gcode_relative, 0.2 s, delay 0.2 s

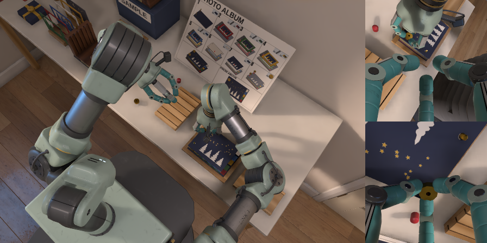R 470 20 858, 0 0 -100, 1 100 0, 15, tips 0 -14 146, 15 9 146, -14 8 146. L 408 140 1035, 17 -73 -67, -38 -67 63, 19, tips 0 18 147, 15 -9 147, -15 -9 147. Base. Camera 84 -161 1802, 33 26 -91, 65 -76 2

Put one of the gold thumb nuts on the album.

T1 G91 G1 X0.0 Y0.0 Z0.0 A0.0 B0.0 C0.0 S0.2
T2 G91 G1 X0.0 Y0.0 Z0.0 A0.0 B0.0 C0.0 S19.7
